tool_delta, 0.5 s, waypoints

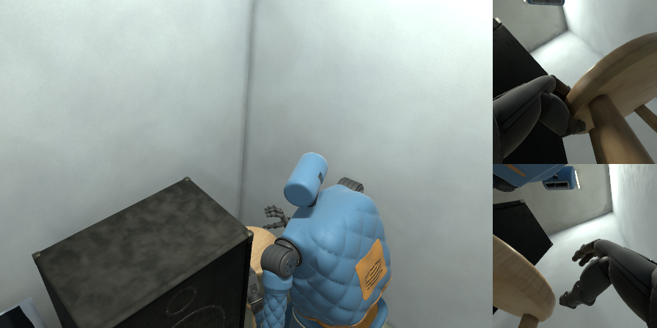R 193 1549 1467, -96 -7 -26, 6 -100 2, 72, tips 17 2 124, 28 91 125, 6 91 125, -17 92 121. L 73 1594 1205, -50 12 86, 7 99 -10, 26, tips 16 -19 124, 25 -60 123, 6 -62 122, -14 -61 120. Camera 2036, 4 63 78, 100 -6 0

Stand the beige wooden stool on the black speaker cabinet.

R517447524500500500501t500500500i500500500m500500500r500500500 L503501500499500500485t504465490i499513495m500501500r500503499
